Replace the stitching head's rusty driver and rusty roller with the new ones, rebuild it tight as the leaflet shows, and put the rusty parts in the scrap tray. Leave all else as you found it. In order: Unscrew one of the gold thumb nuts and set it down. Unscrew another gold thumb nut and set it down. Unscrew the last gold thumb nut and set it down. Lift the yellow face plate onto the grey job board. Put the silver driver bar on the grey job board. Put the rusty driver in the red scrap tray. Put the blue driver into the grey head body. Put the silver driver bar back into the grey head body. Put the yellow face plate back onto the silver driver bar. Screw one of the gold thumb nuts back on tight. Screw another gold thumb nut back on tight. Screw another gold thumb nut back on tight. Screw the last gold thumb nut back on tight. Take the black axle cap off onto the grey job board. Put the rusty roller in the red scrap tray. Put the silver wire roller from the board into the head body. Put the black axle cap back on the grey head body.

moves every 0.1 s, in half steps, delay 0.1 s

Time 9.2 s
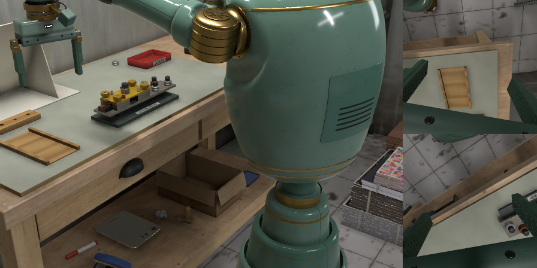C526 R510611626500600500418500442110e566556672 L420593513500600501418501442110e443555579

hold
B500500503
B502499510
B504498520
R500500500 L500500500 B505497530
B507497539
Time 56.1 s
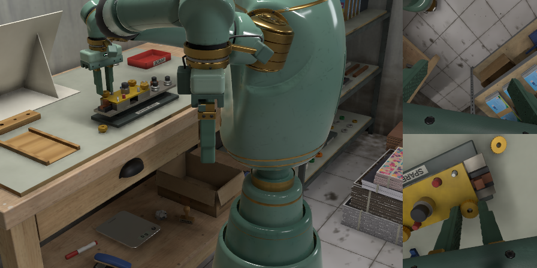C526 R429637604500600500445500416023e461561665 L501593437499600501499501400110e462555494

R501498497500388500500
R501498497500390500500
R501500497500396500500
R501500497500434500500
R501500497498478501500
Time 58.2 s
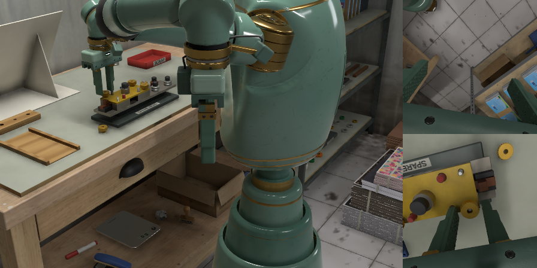C526 R429637603500600500426500433032e461562666 L501593437499600501499501400110e462555494

R502500499500610500500
R502500499498610501500
R501500502500610500500
R501500502500610500500
R500500500500612500500
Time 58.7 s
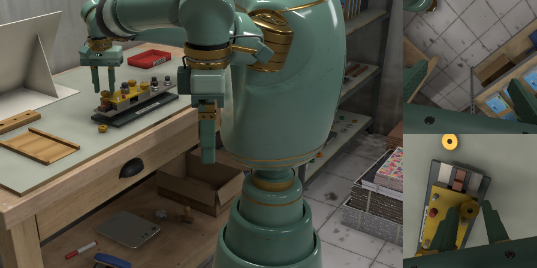C526 R429637603500600500404500529032e461566667 L501593437499600501499501400110e462555494

R502498499500612500500
R503500501500612500500e498526505
R500500500500612500500
R500500500500612500500
R500498500500610500500
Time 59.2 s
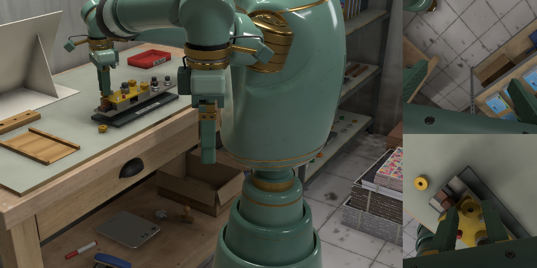C526 R429637603500600500477500597032e461571668 L501593437499600501499501400110e462555494

R503500501500610500500
R502498499500610500500
R502500499500610500500
R501500502500610500500
R501500502500610500500
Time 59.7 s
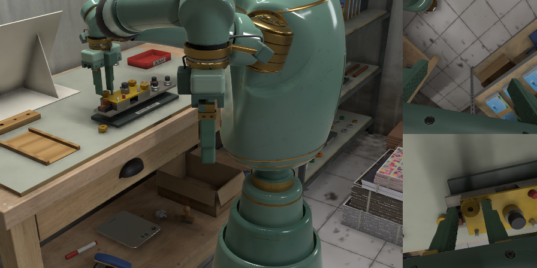C526 R429637603500600500573500569032e461577669 L501593436499600501499501400110e462555494

R500500500500610500500
R500500500500610500500
R502502499499612498500
R503502501499610498500
R501500502502602499480
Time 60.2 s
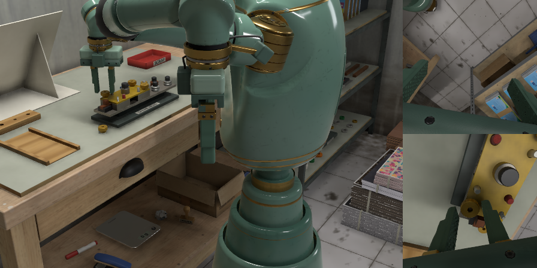C526 R429637603500600500596500472032e461584669 L501593436499600501499501400110e462555494

R500500500502564499500
R500500500500522500500
hold
R500498500498492501500
R500498500500454500500
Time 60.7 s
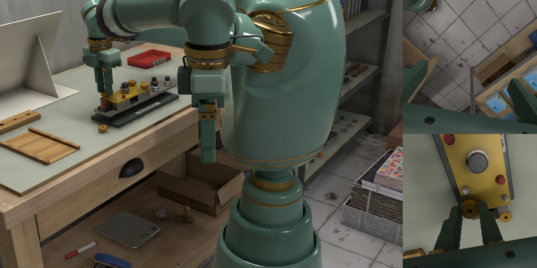C526 R429637603500600500578500438024e461585668 L501593436499600501499501400110e462555494

R500498500500412500500
R500498500500392500500
R502498499500390500500
R502498499500390500500
R502498499500390500500
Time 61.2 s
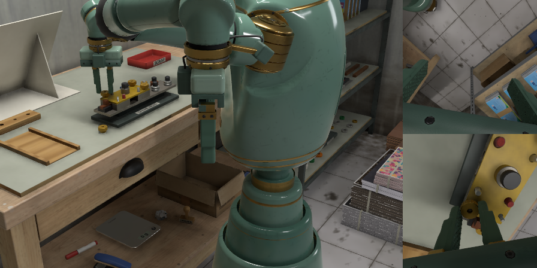C526 R429637603500600500598500518024e461579669 L501593437499600501499501400110e462555494

R502498499500390500500
R502498499500388500500
R502498499500388500500
R502498499498388501500
R502498499498390501500
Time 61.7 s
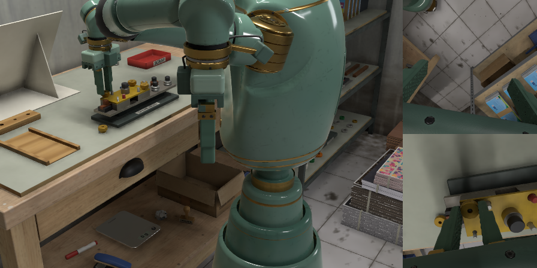C526 R429637603500600500534500594024e461573668 L501593437499600501499501400110e462555494

R502498499501390502500
R502498499501388502500
R502498499500390500500
R502498499500390500500
R502498499500388500500
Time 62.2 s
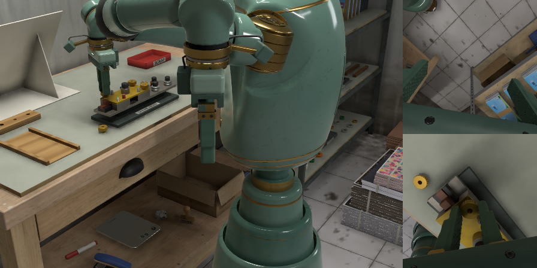C526 R429637603500600500436500577024e461568667 L501593437499600501499501400110e462555494

R502498499500390500500
R502498499500390500500
R502498499500388500500
R502498499500390500500
R502498499500388500500
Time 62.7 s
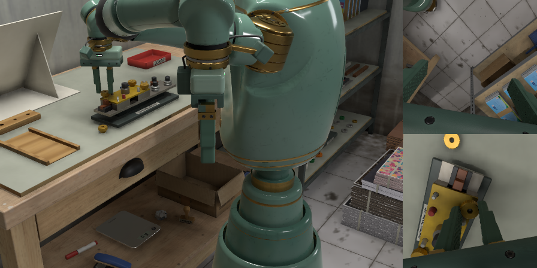C526 R429637603500600500401500484024e461564666 L501593437499600501499501400110e462555494

R502498499500388500500
R502498499500390500500
R502498499500390500500
R499498498500388500500
R499498498500388500500
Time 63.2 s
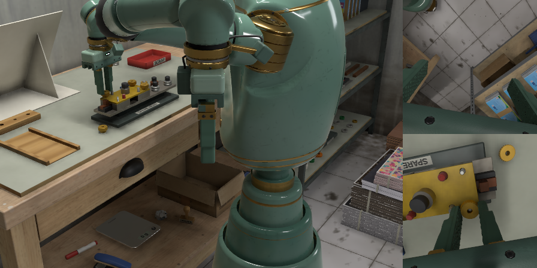C526 R429637603500600500464500407024e461561665 L501593437499600501499501400110e462555494

R499498498499388503500
R501498497499396503500
R501500497500434500500
hold
hold
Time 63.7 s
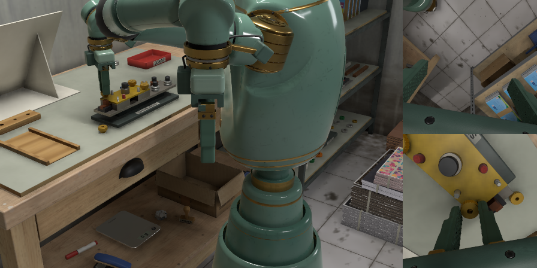C526 R429637604500600500543500410024e461559664 L501593437499600501499501400110e462555494

hold
R501500497498500501515
R501500497498500501509
hold
R500498500500502500500
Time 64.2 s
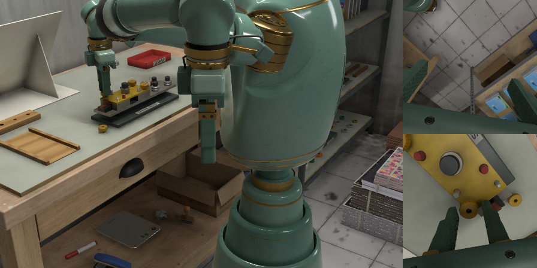C526 R429637603500600500543500410033e461559664 L501593436499600501499501400110e462555494

R501498502500526500500
R501498502500570500500
R500498500500600500500
R500498500500610500500
R500500500500610500500
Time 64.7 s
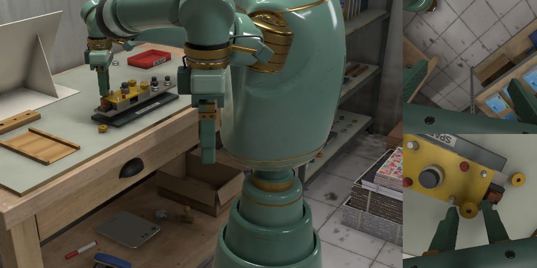C526 R429637603500600500480500402033e461560665 L501593436499600501499501400110e462555494

R501500502500612500500
R501500502500612500500
R502498499500612500500
R502498499500610500500
R500500500498610501500
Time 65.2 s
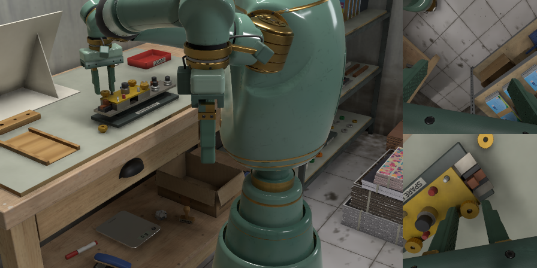C526 R429637603500600501405500469033e461563666 L501593436499600501499501400110e462555494

R501500502498610501500
R501500502500612500500
R502498499500612500500
R502500499500612500500
R500498500500610500500
